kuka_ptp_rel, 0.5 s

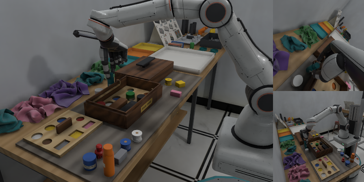R joints -11 31 73 -67 96 70, 715 -7 111, 0 0 -100, 18 -98 0, 24, tips 21 35 177, 22 99 178, 9 61 105, -14 57 94, -31 55 85. Torso joints 355. Camera 150 904 536, 38 -81 -44, -90 -43 1

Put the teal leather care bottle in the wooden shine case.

PTP_REL {A1 -0.06, A2 -0.11, A3 0.52, A4 0.12, A5 -0.38, A6 0.46}
GRIP(21.5)
SET_thumb({thumb_x -0.1, thumb_y 2.5, thumb_z -0.6})
SET_index({index_x 0.2, index_y -2.4, index_z -0.4})
SET_middle({middle_x 0.0, middle_y -0.1, middle_z -1.2})
SET_ring({ring_x 0.0, ring_y 0.0, ring_z -1.1})
SET_little({little_x 0.4, little_y 0.5, little_z -1.0})
